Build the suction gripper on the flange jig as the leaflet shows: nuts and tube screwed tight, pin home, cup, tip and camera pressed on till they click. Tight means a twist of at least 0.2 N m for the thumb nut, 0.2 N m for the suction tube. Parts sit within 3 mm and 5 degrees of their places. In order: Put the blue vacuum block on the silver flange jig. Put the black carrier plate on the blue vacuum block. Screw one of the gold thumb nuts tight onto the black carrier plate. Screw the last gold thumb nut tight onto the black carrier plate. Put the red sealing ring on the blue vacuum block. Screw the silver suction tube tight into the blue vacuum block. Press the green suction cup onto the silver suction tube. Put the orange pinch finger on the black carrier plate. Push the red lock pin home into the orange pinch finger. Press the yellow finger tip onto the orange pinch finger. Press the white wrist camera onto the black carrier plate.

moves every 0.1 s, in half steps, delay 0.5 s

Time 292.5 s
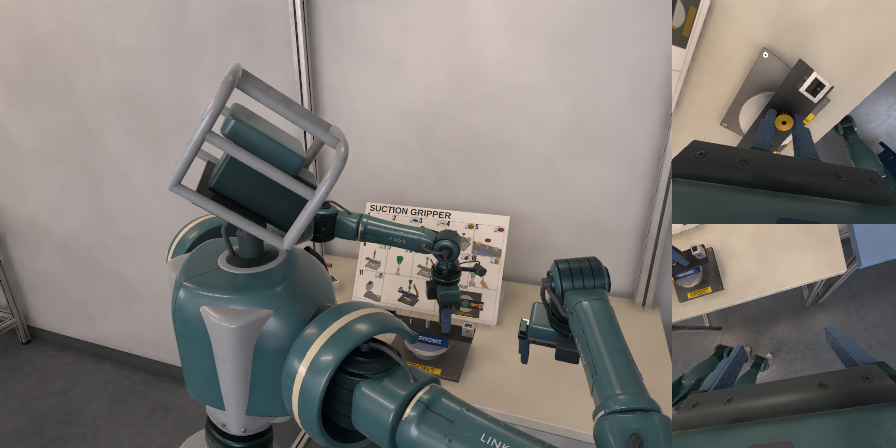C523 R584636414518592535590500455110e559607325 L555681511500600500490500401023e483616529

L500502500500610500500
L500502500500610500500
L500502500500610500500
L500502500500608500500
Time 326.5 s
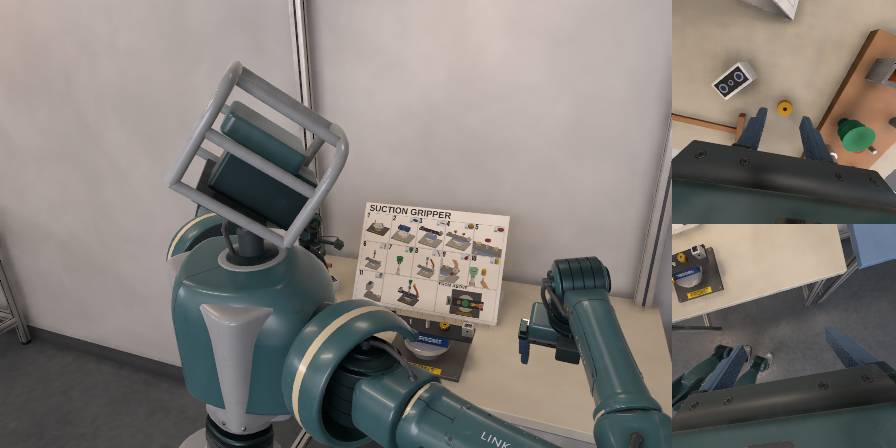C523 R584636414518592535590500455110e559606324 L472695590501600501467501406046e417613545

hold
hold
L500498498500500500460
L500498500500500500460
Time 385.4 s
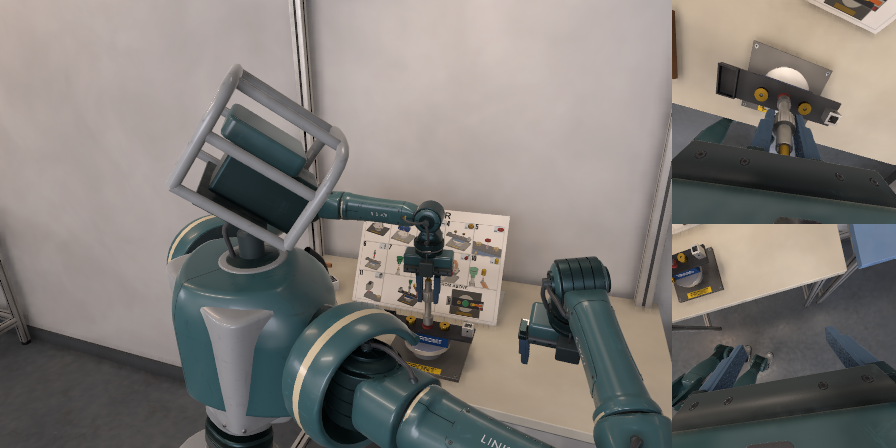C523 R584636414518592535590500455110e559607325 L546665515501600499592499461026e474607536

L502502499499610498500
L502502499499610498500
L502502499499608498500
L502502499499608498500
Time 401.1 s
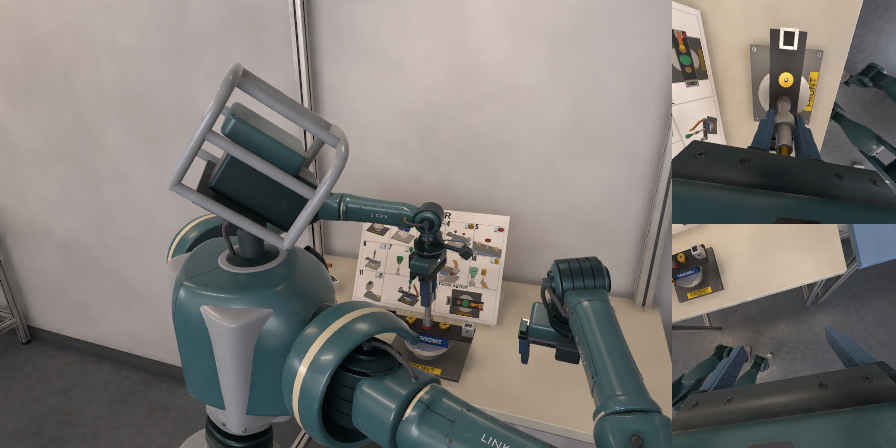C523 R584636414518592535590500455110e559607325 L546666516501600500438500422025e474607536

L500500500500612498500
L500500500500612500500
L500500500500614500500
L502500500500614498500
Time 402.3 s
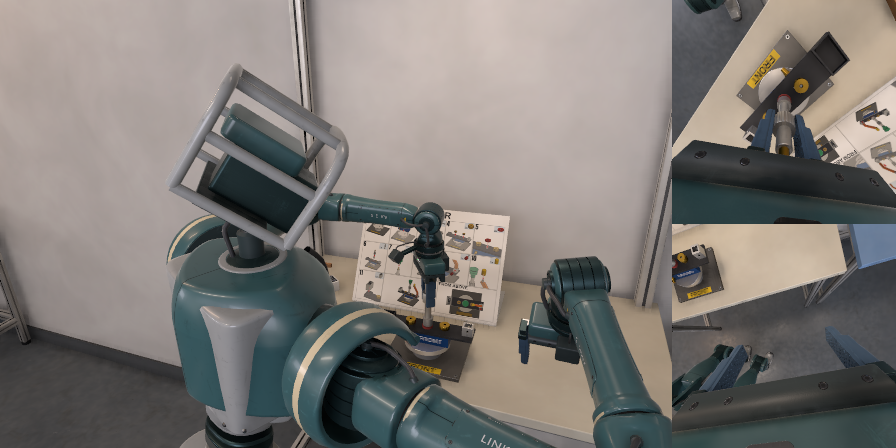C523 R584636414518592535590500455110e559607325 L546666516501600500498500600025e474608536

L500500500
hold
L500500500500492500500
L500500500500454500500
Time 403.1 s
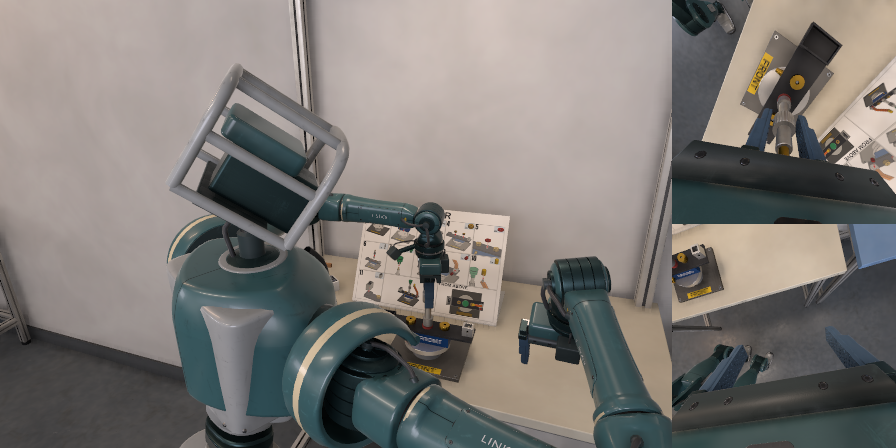C523 R584636414518592535590500455110e559607325 L546666516501600500509500600033e474608536

L500498502500388500500
L498500500500388502500
L500500500500388502500
L500502500500388500500
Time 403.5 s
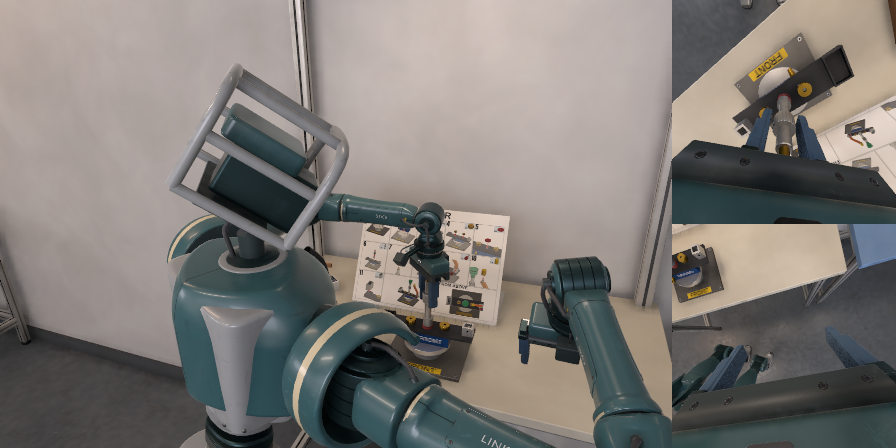C523 R584636414518592535590500455110e559607325 L546666516501600500458500591033e474608536

L500500500500388500500
L500500500500388500500
L500500500500388500500
L500500500500388500500e500494502
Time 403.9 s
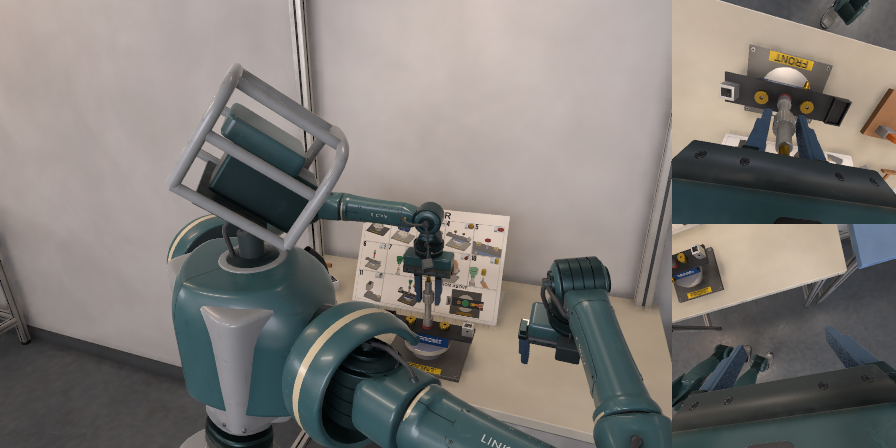C523 R584636414518592535590500455110e559607325 L546666516501600500405501531033e474607536

L500500500500388500500
L500500500500388500500
L500502500500388500500
L500500500500388500500
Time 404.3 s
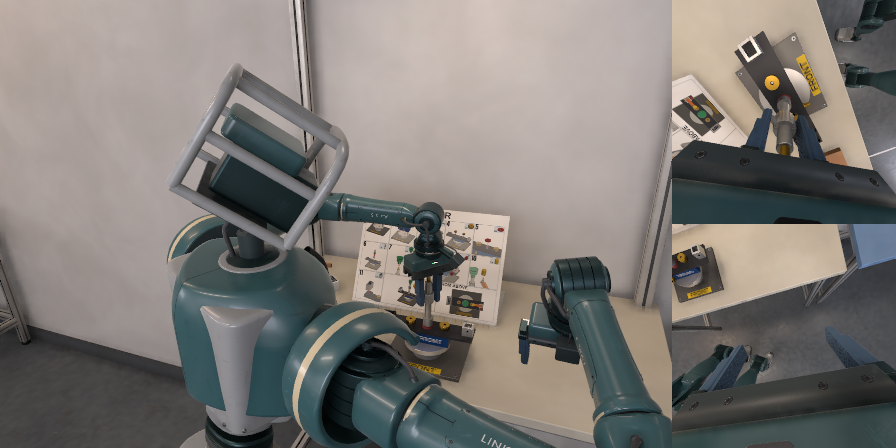C523 R584636414518592535590500455110e559607325 L546666516501600500413501451033e474608536

L500500500500388500500
L500500500500388500500
L500500500498388500500e500496502
L500500500498388500500
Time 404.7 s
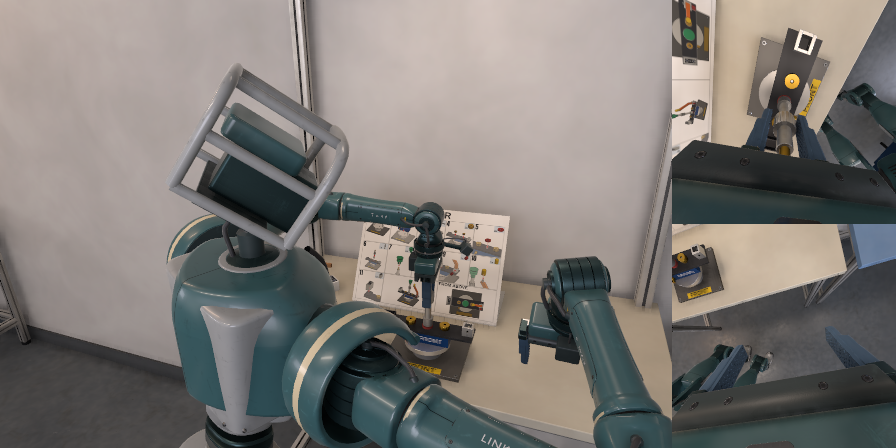C523 R584636414518592535590500455110e559607325 L546666516501600500476500403033e474607536

L500500500500388502500
L500500500500388502500
L500500500500388500500
L500500500500388500500
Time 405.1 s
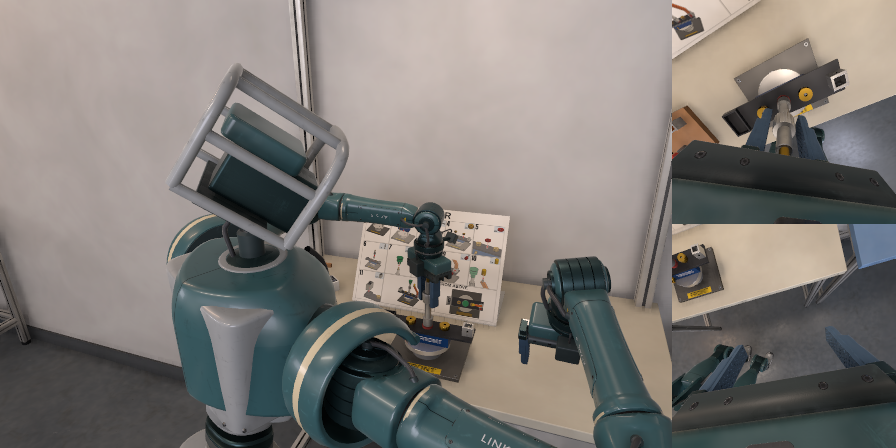C523 R584636414518592535590500455110e559607325 L546666516501600500555499417033e474607536

L500500500500386500500e500496502
L500500500500386502500
L500500500500396502500
L500500498500434500500
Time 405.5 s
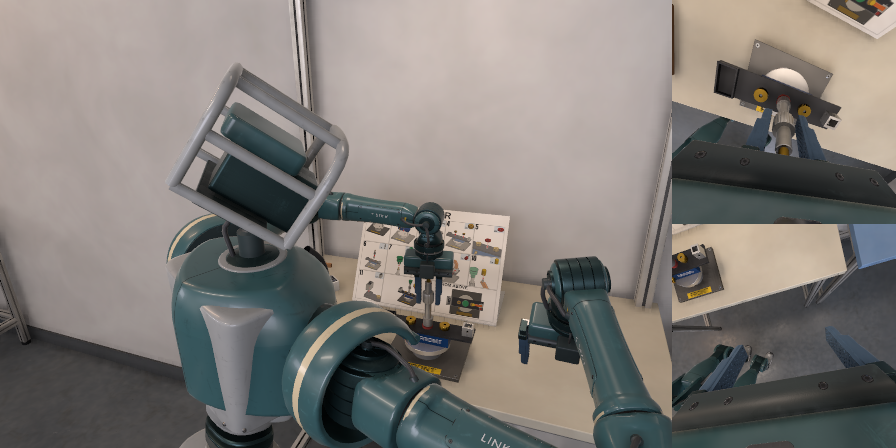C523 R584636414518592535590500455110e559607325 L546666516501600499599499484033e474607536

hold
L500500500500496500500
L500500500500500500466
L500500500
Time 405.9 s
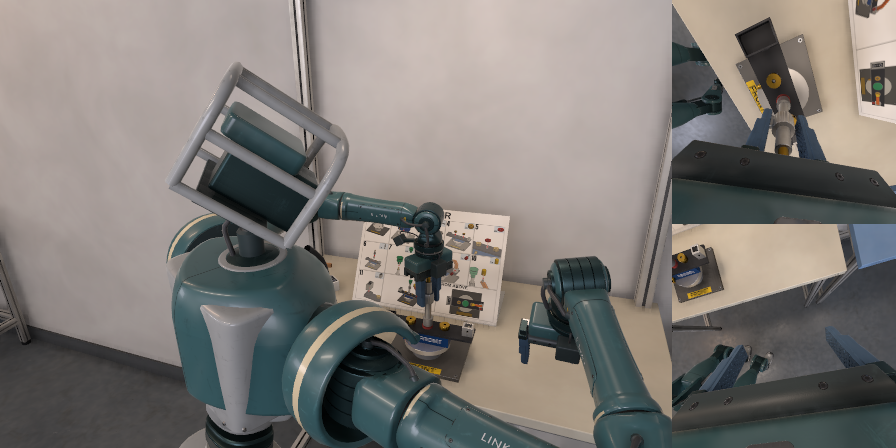C523 R584636414518592535590500455110e559607325 L546666516501600500579499562033e474606536

hold
hold
L500500502500508500500
L500500502500546500500
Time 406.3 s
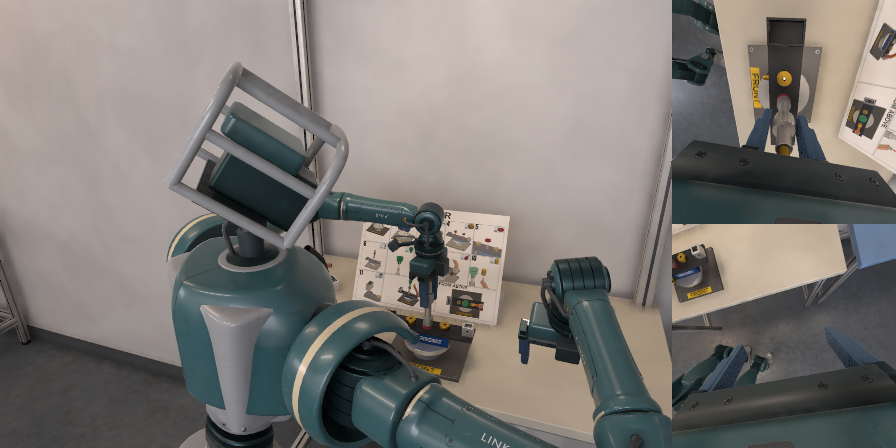C523 R584636414518592535590500455110e559607325 L546666516501600500557500582033e474607536

L500500502500588500500
L500500502500608500500
L500500502500610500500
L500500502500612500500
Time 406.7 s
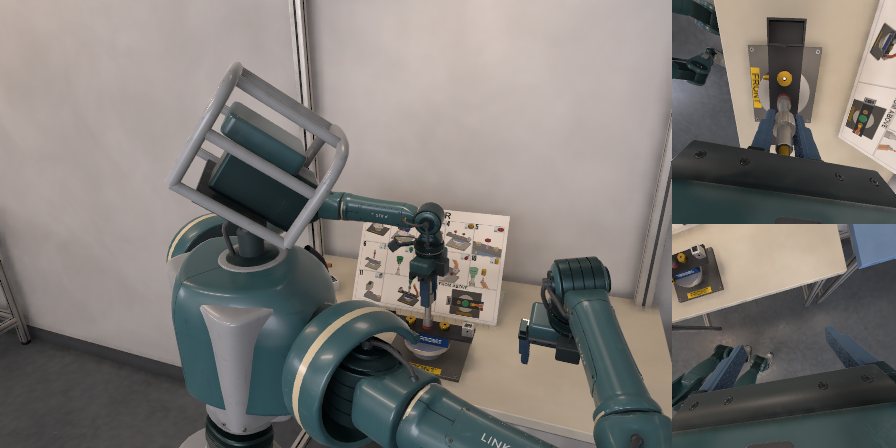C523 R584636414518592535590500455110e559607325 L546666516501600500557500582025e474607536

L500500502500612500500
L500500502500612500500e500494502
L500500502500612498500
L501500502500612498500
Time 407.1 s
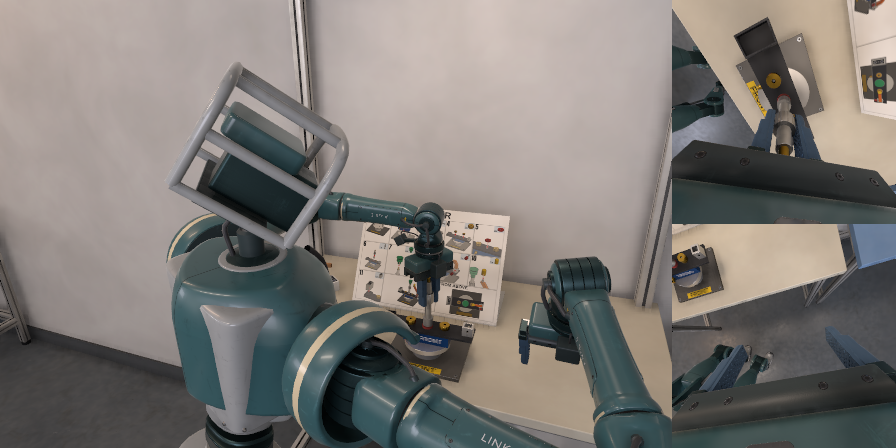C523 R584636414518592535590500455110e559607325 L546666516501600500591499542025e474607536

L502500500500612498500
L502500500500612498500
L502500500500612498500
L502500500500614498500
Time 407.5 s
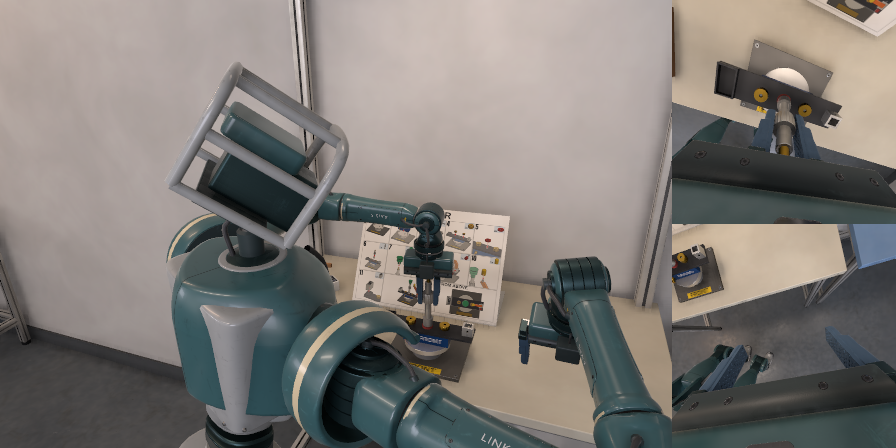C523 R584636414518592535590500455110e559607325 L546666516501600500593499462025e474607536

L502500500499612498500
L502500500499612498500
L502500500499612498500
L502500500499612498500
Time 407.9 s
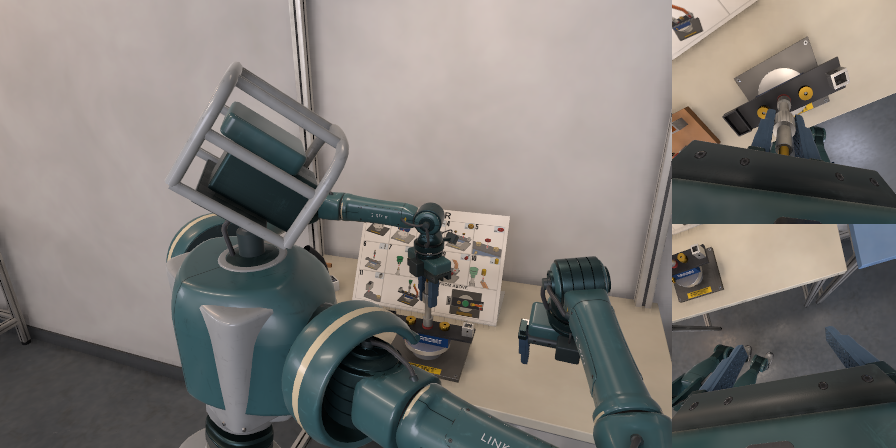C523 R584636414518592535590500455110e559607325 L546666516500600500536500407025e474607536

L502500500499612498500
L500500500498612500500
L500500500498612500500
L500500500498614500500
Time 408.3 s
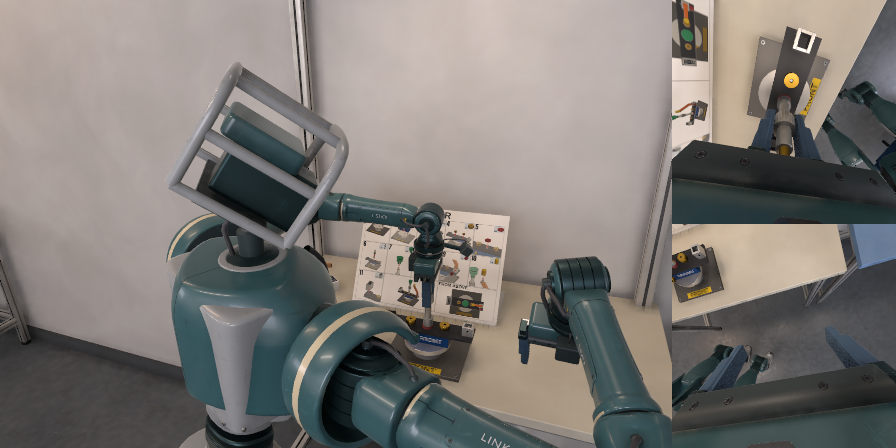C523 R584636414518592535590500455110e559607325 L546666516500600500456500410025e474607536

L500500500498614500500e500494502
L500500500498612500500
L500500500498612500500
L500500500498612500500
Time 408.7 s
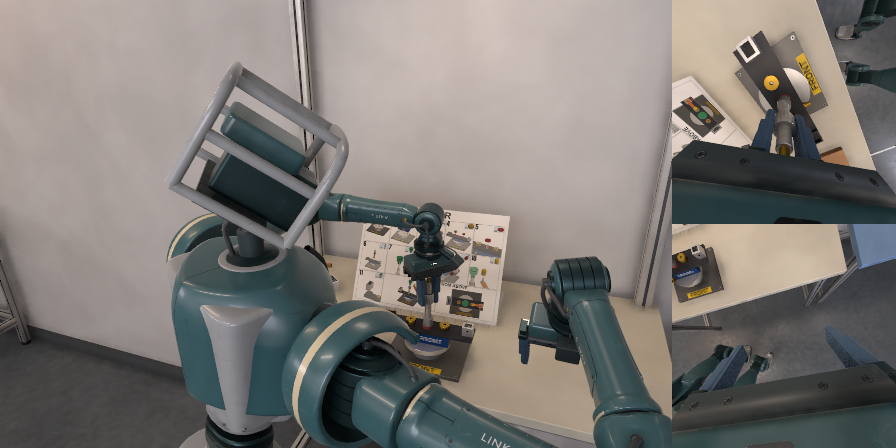C523 R584636414518592535590500455110e559607325 L546666516501600500404501471025e474608536

L500500500498612500500
L500500500498612500500
L500500500500604500500
L500500500500566500500
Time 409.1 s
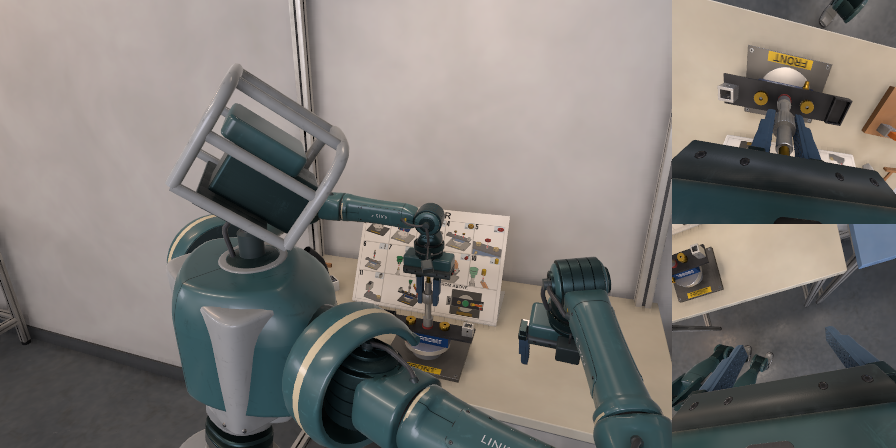C523 R584636414518592535590500455110e559608325 L546666516501600500414501551025e474607536

L500500500500526500500
hold
hold
L500500500500500500514
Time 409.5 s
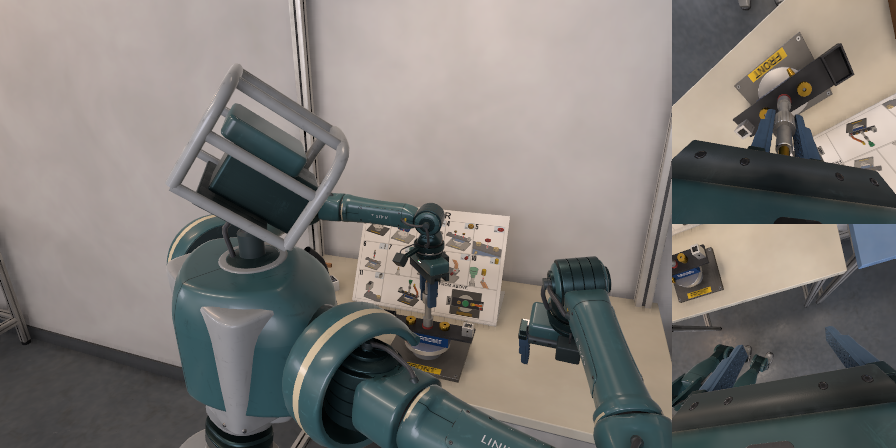C523 R584636414518592535590500455110e559608325 L546666516501600500479500598025e474608536

L500500500500500500508
hold
hold
L500500500498492500500
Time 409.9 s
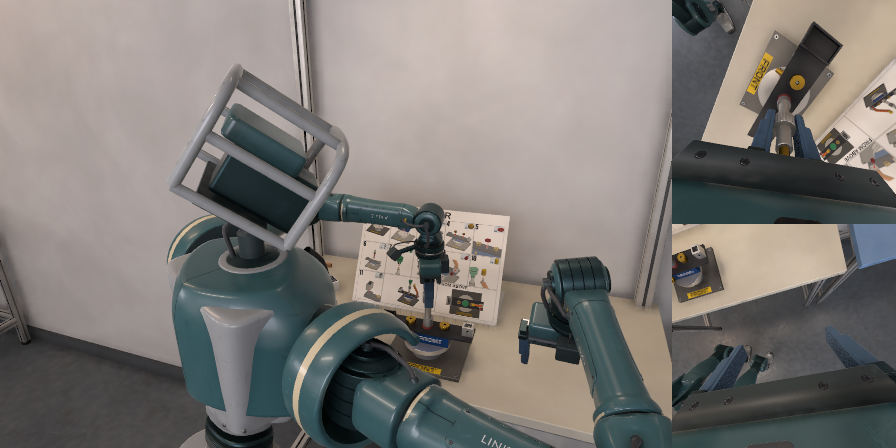C523 R584636414518592535590500455110e559608325 L546666516501600500509500600025e474608536

L500500500498456500500
L500500500500416500500
L500500500500396500500
L500500500500392500500e498494501
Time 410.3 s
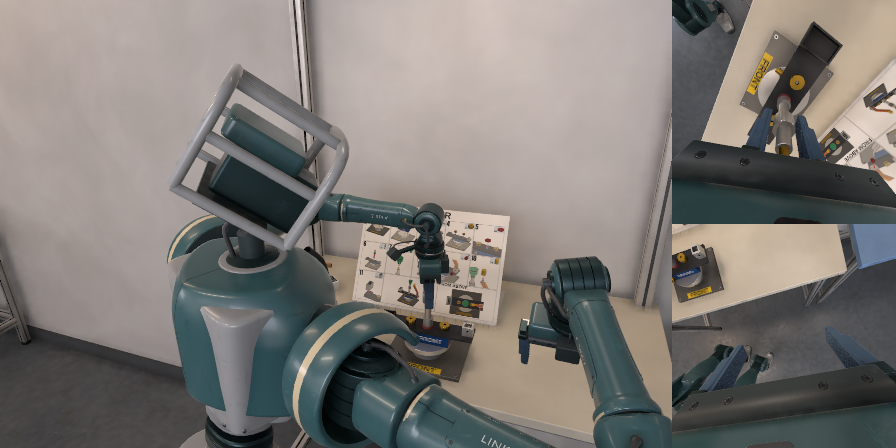C523 R584636414518592535590500455110e559608325 L546666516501600500509500600033e474608536

L500500500500392502500
L500498500500392502500
L500500500500392500500
L500500500500392500500
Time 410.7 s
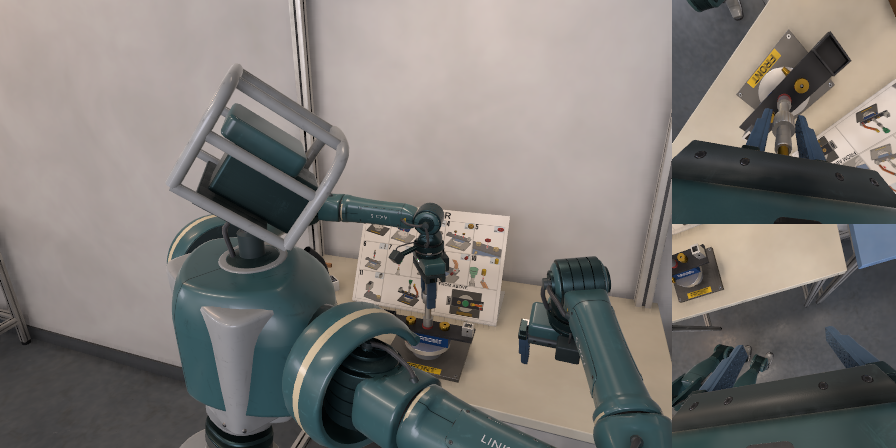C523 R584636414518592535590500455110e559608325 L546666516501600499487501599033e474608536

L498500500500392500500
L500500500500392500500
L500500500500392500500
L500500500498392500500e500494502
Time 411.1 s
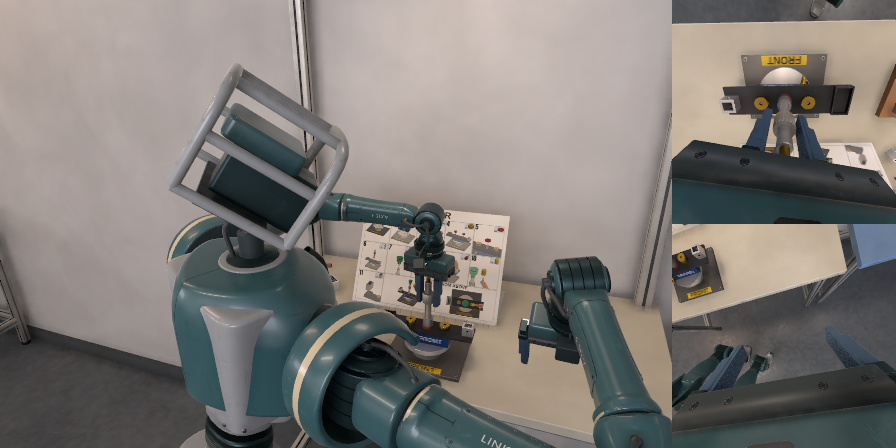C523 R584636414518592535590500455110e559607325 L546666516501600500415501553033e474607536

L500500500500392500500
L500500500500392500500
L500502500500392500500
L500500500500392500500
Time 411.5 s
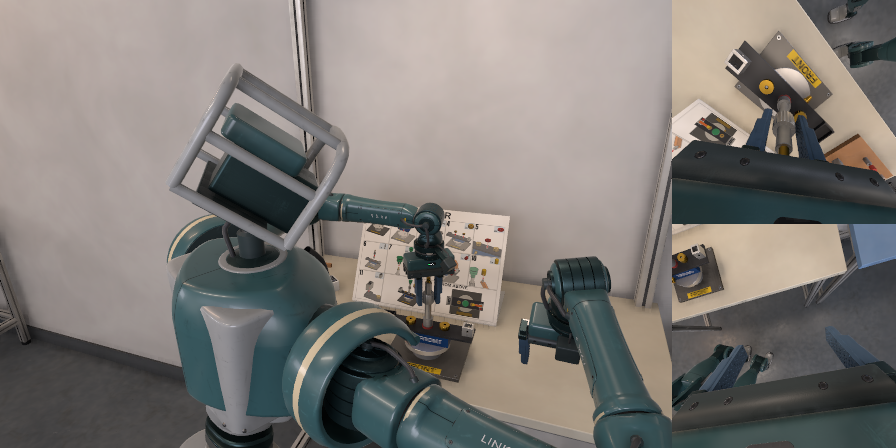C523 R584636414518592535590500455110e559607325 L546666516501600500403501477033e474608536

L500500500500392500500
L500500500500392500500
L500500500500392500500
L500500500500392500500
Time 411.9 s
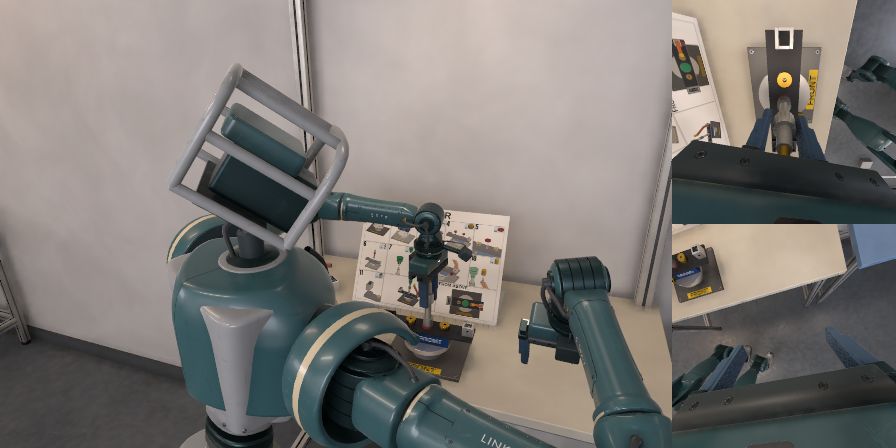C523 R584636414518592535590500455110e559607325 L546666516501600500449500414033e474607536

L500500500498392500500e500496502
L500500500498400501500
L500500500500436502500
hold
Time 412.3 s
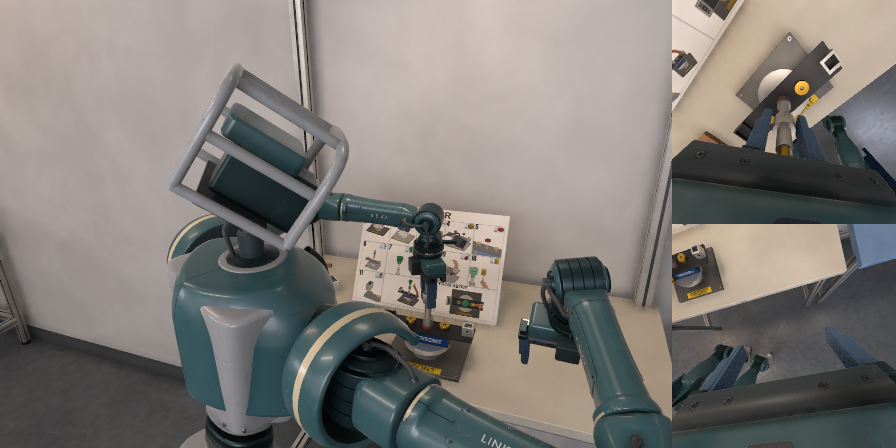C523 R584636414518592535590500455110e559607325 L546666516501600500525500403033e474607536

L500500500500496500500
L500500500500500500467
hold
L500500500
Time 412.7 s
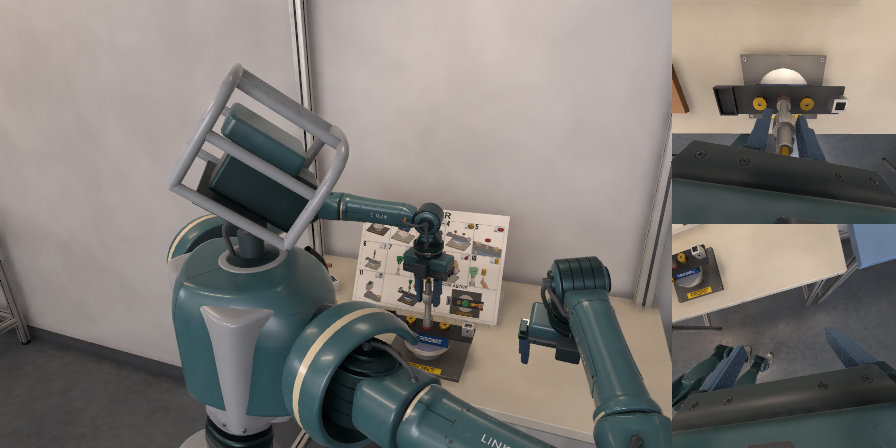C523 R584636414518592535590500455110e559607325 L546666516501600499585499448033e473607536

hold
L500500500500508500500
L500500500500542498500
L500500500500580498500
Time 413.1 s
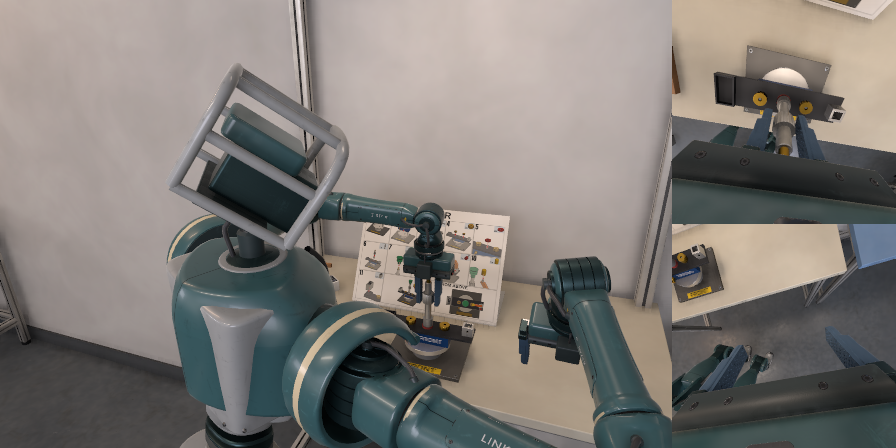C523 R584636414518592535590500455110e559607325 L546666516501600499591499458028e474607536

L500500500500600498500
L500500500500604498500
L500500500500606498500
L500500500500606498500
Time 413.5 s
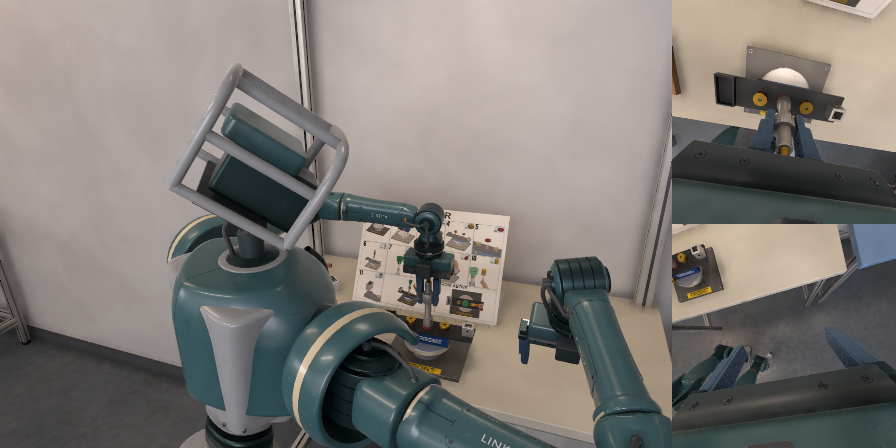C523 R584636414518592535590500455110e559607325 L546666516501600499590499457025e474607536

L500500500500604498500
L500500500500604498500
L500500500499604498500
L500500500499604498500
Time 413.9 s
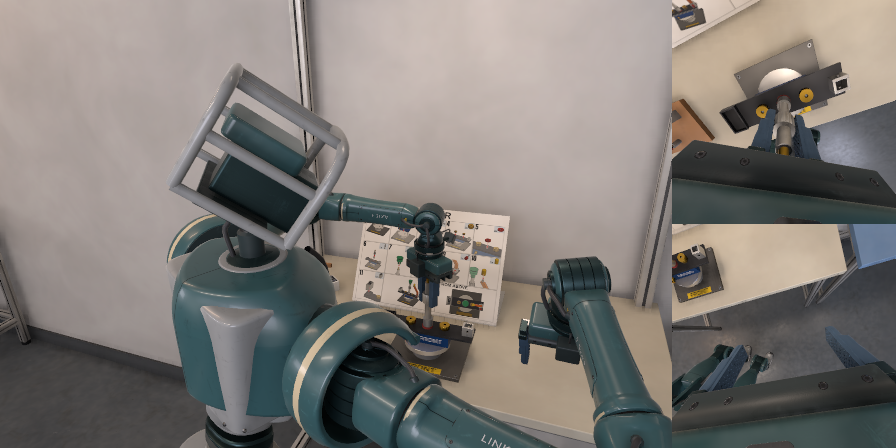C523 R584636414518592535590500455110e559607325 L546666516500600500544499410025e474607536

L500500500499604498500e500494502
L500500500500604498500
L500500500500604498500
L500500502500604498500
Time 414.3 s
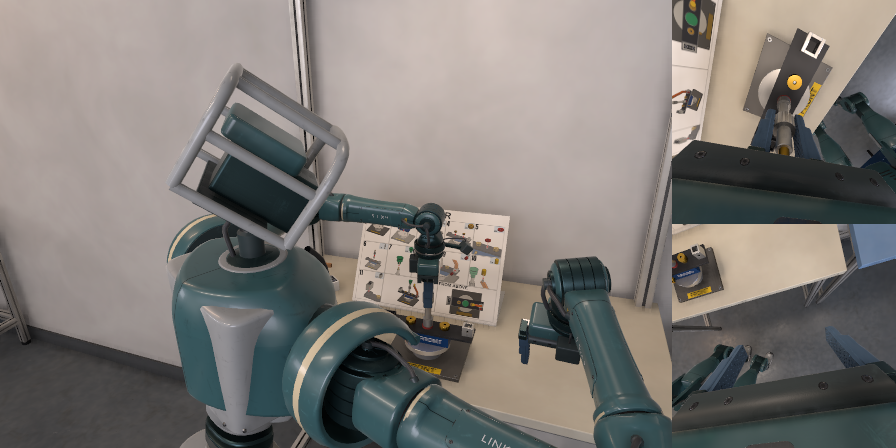C523 R584636414518592535590500455110e559607325 L546666516500600500469500405025e474608536

L500500502499606498500
L500500500499602498500
L500500498500568500500
hold
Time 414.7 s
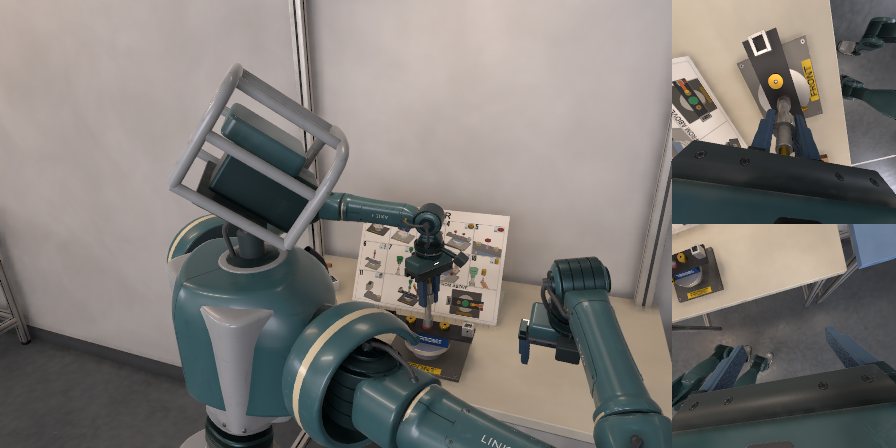C523 R584636414518592535590500455110e559607325 L546666516501600500412500452025e474607536

hold
hold
L500500500500520498500
L500500500500538498500
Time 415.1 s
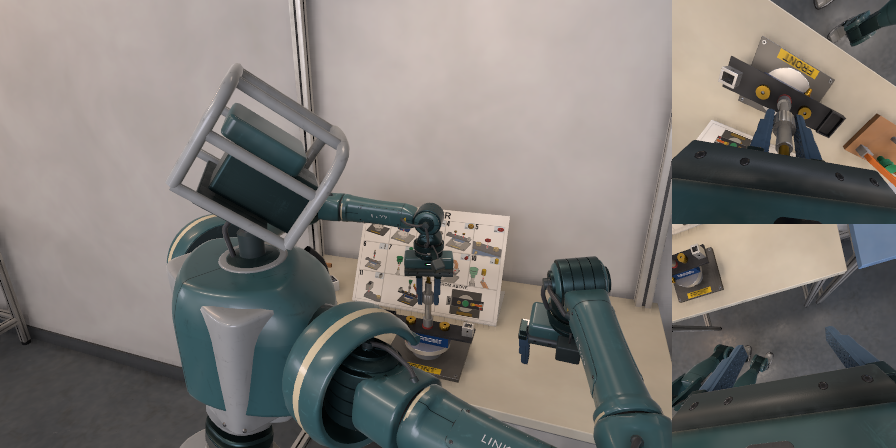C523 R584636414518592535590500455110e559607325 L546666516501600499403501524027e473608536

L500500500500530500500
hold
L500500500
hold
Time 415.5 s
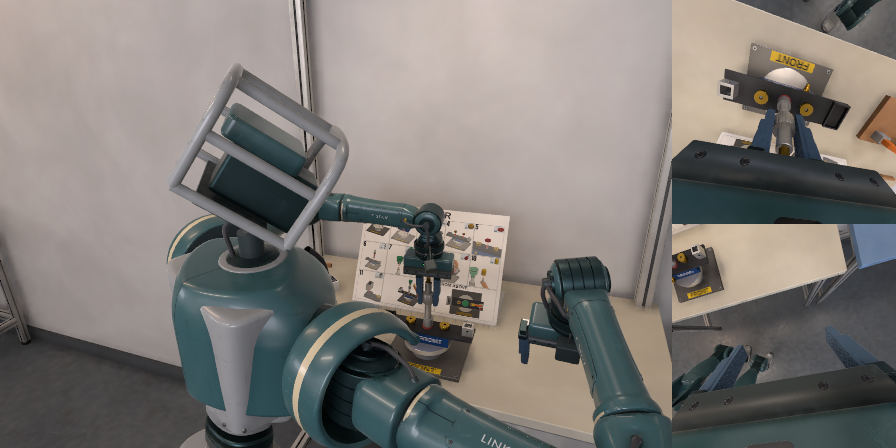C523 R584636414518592535590500455110e559607325 L546666516501600500406501535025e474608536

L500500500500504500514
L500500500500504500512
hold
hold
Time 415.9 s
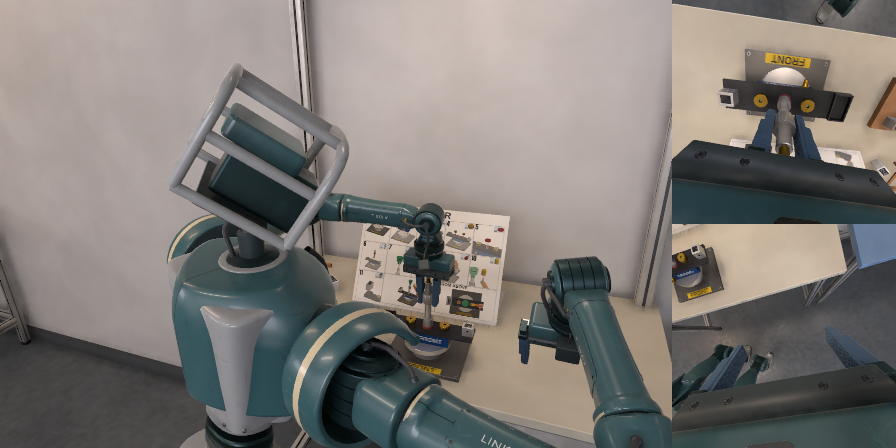C523 R584636414518592535590500455110e559607325 L546666516501600500413501550025e474608536

hold
hold
hold
hold
L500474500
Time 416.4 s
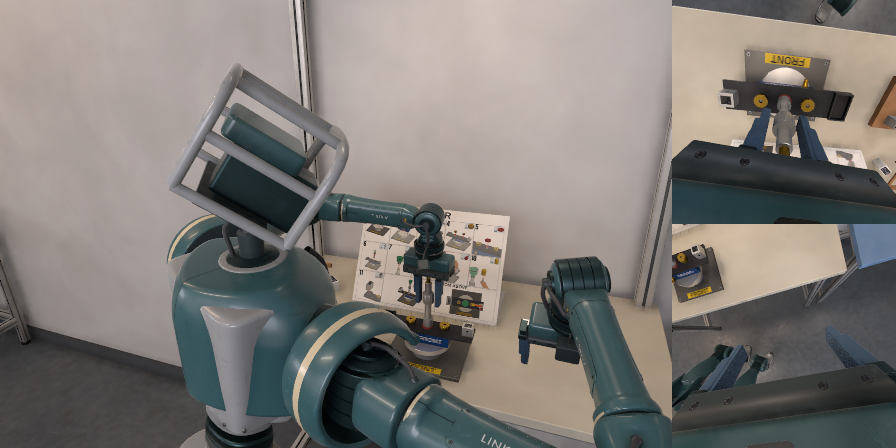C523 R584636414518592535590500455110e559607325 L546666516501600500414501551037e474608536

L500448500
L500426500
L500418502
L497414503500498500500
L490420506500494498525
L463452523499478496500
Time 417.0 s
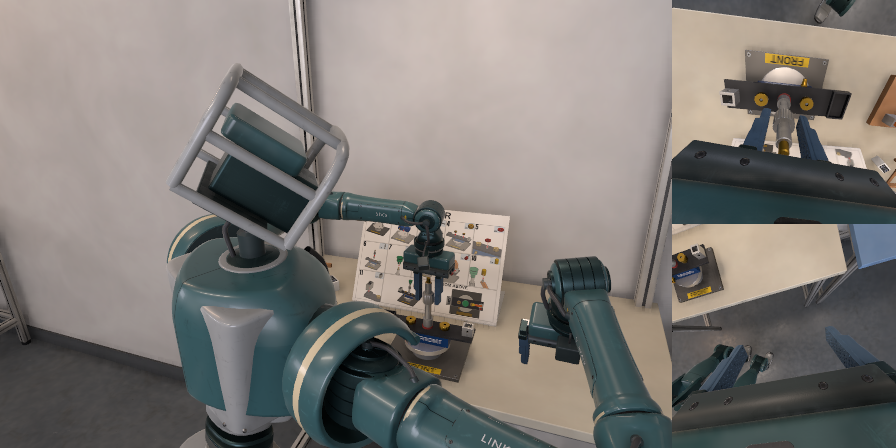C523 R584636414518592535590500455110e559607325 L546663516501600500414501551037e474607536

L433486543498462491500
L413508558499448489500e389502546
L405514562499440487500
L404518560499436489500
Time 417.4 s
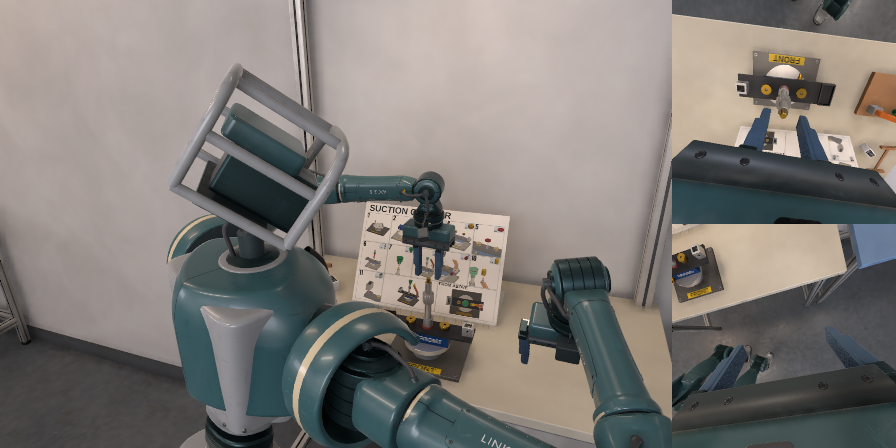C523 R584636414518592535590500455110e559607325 L545645516501600500414501550038e473599536

L402522559496432491500
L404524560492428490500
L406526560491426487500
L409530557491424487500
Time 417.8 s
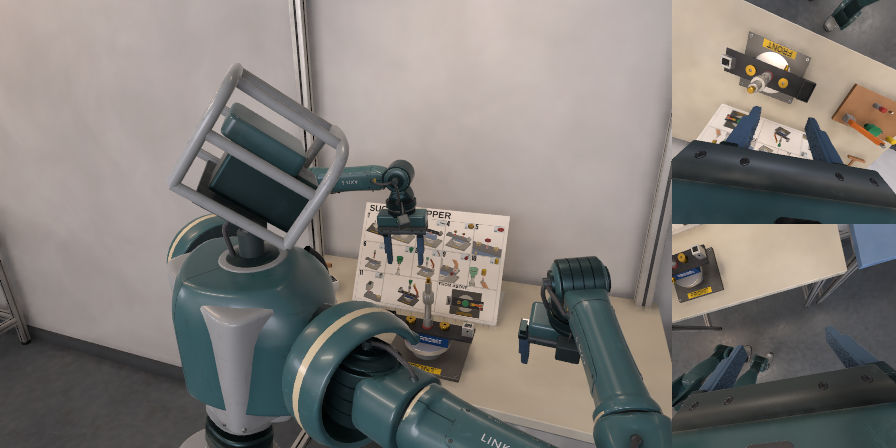C523 R584636414518592535590500456110e559607325 L531642526508600501403508522062e458597543

L414534554489424487500
L416538553487424486500
L418538553485426488500
L421538550485426488500
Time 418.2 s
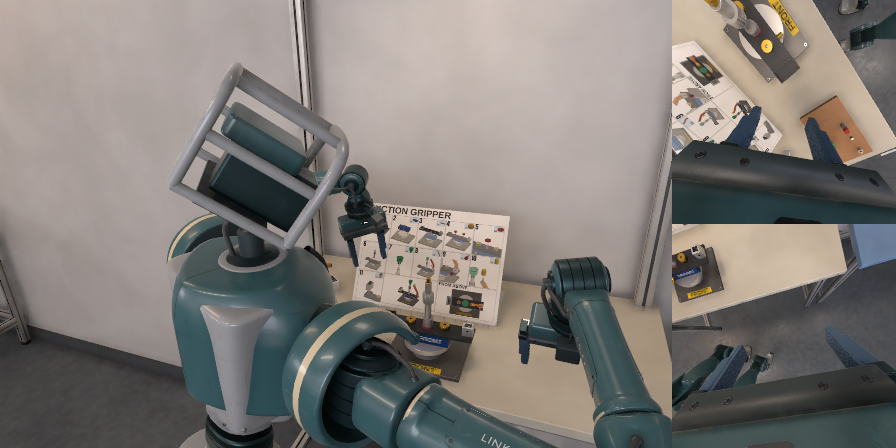C523 R584636414518592535590500456110e559607325 L510647538516599503406516471062e431601547

L423540548483426487500
L426540547481426487500
L428542546481426487500
L433550543481430487500e449504464
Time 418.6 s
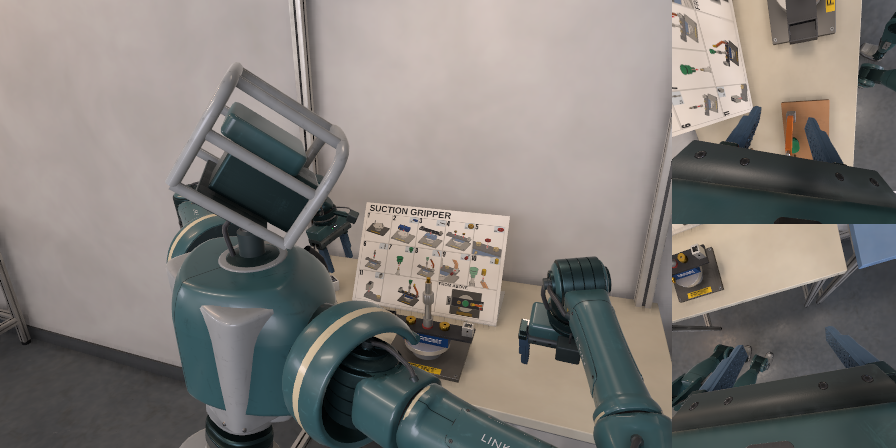C523 R584636414518592535590500456110e559607325 L491655550524597506438520424062e407606542

Re501504502 L441562536482438489500e464506470
L461572523489462493500e485502488
L485574511497484497500e503498505
L498566501e512502511
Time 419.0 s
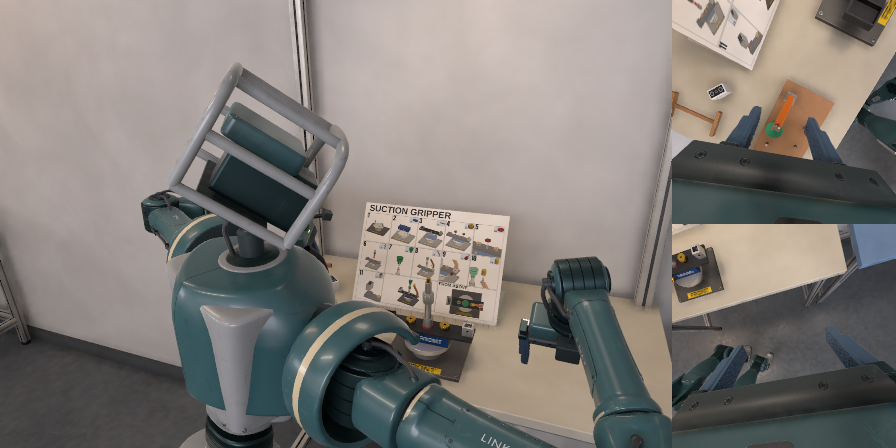C523 R584636414518592535590500455110e559607325 L475663560530595507489511401062e390607533

L500550500
L499528498
hold
hold
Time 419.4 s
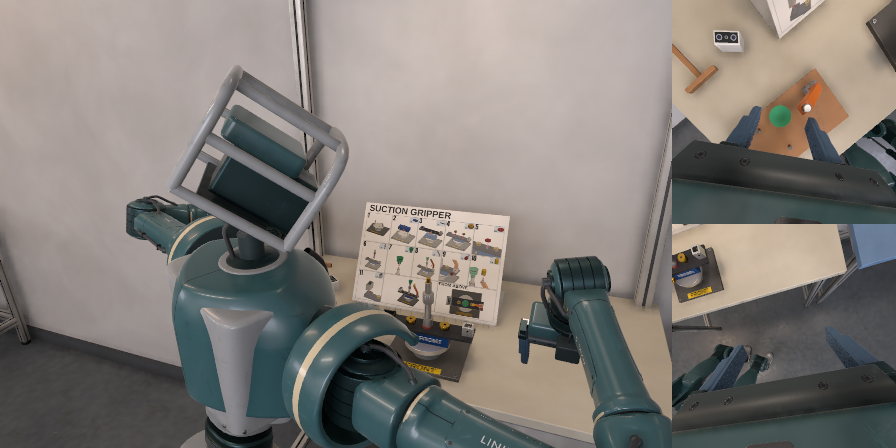C523 R584636414518592535590500455110e559608325 L465677566534594509525500403062e382607527

hold
hold
hold
hold
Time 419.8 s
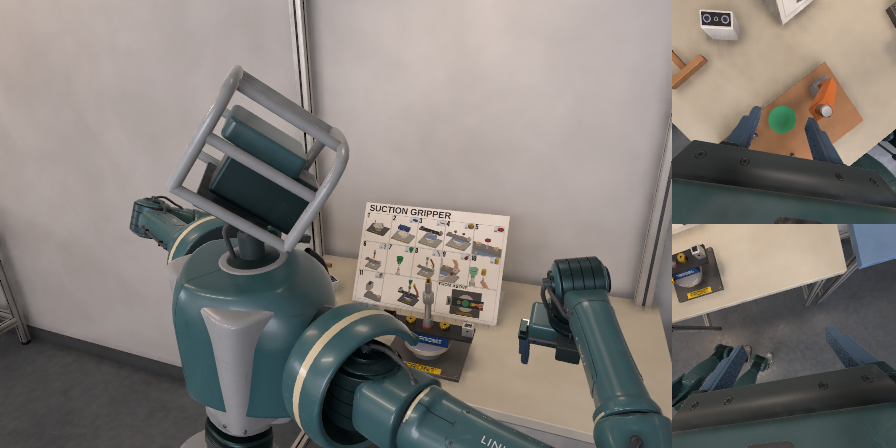C523 R584636414518592535590500455110e559608325 L465686566534594509526500404062e384608529

L501516502
L501532502
L502540500
L500536500
L500530500
L500522500
L498514500
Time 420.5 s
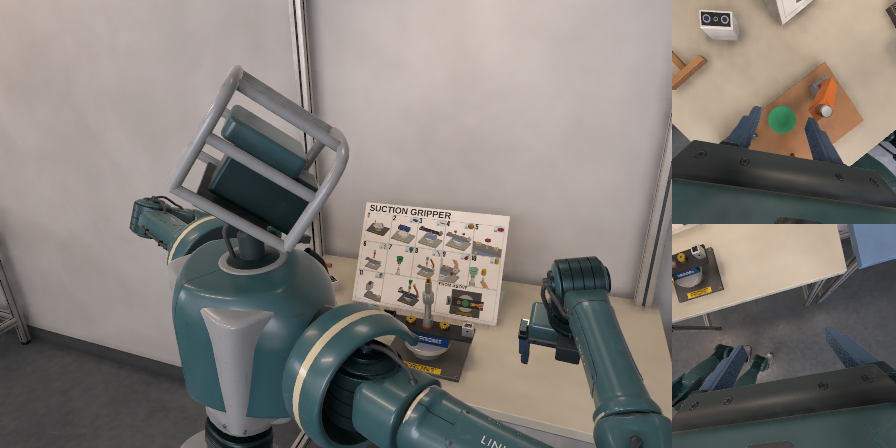C523 R584636414518592535590500455110e559608325 L465687567534594510526500403062e385608529

hold
L500500500
L500498500500500500460
L500498500500500500460
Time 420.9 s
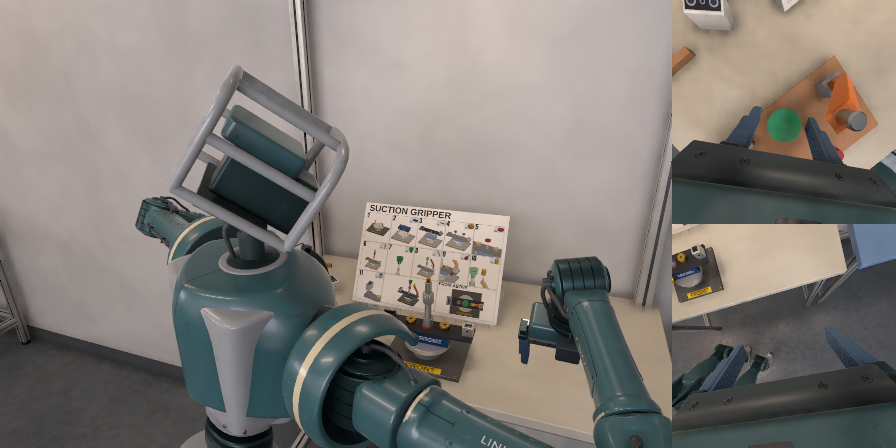C523 R584636414518592535590500455110e559608325 L465694567534594509526500403062e387608532

L500500500500500500460
L500500500500500500460
L500500500500500500490
L500500500500500500490
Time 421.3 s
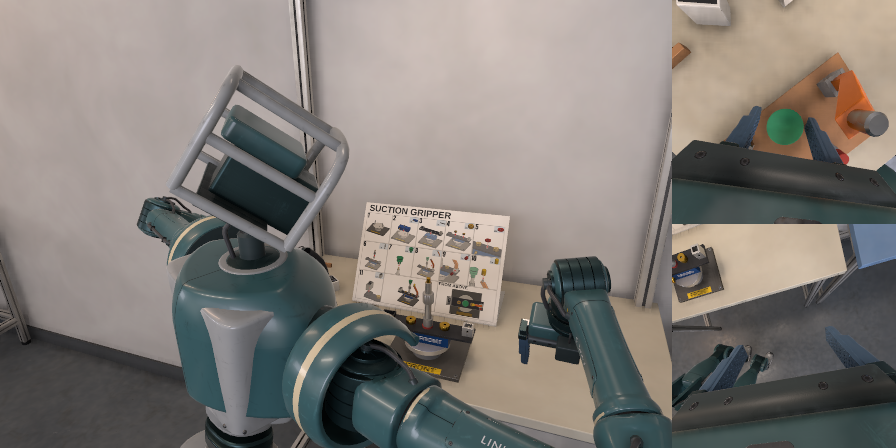C523 R584636414518592535590500455110e559608325 L465696567534594509526500403062e388609532

L500500500500500500490
L500500500500500500490
hold
hold
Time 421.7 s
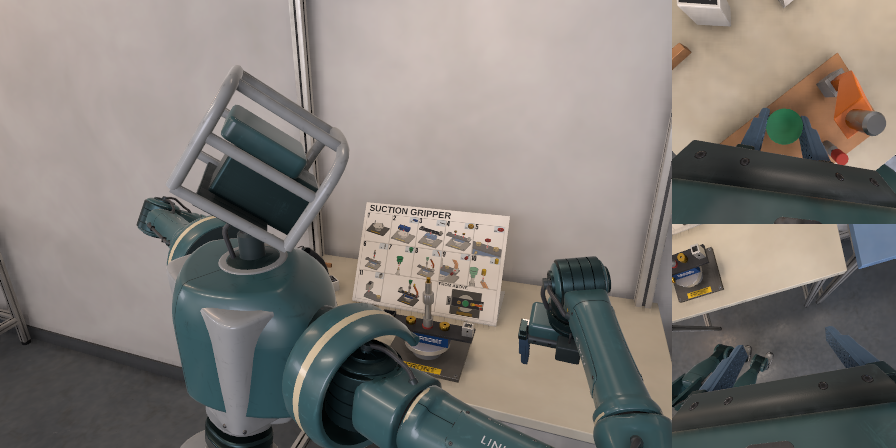C523 R584636414518592535590500455110e559608325 L465696567534594510526500403040e388609532

L500484500
L500464500
L502450500
L502442500
L502424500
L502406500
Re500498500 L505396497500502500500e485504486
L517398492500506500500
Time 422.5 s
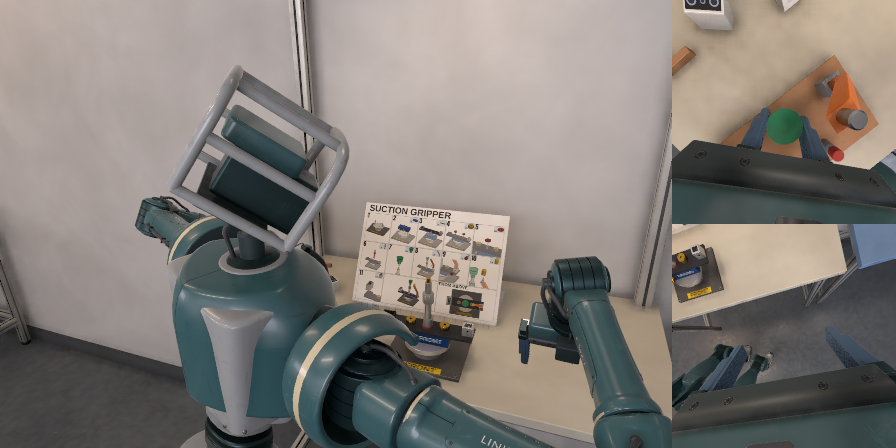C523 R584636414518592535590500455110e559608325 L465692567534594510526501403040e387608531

L541412476501512502500
L569428458503520503500
L586442446504524501500
L593450443504522501500
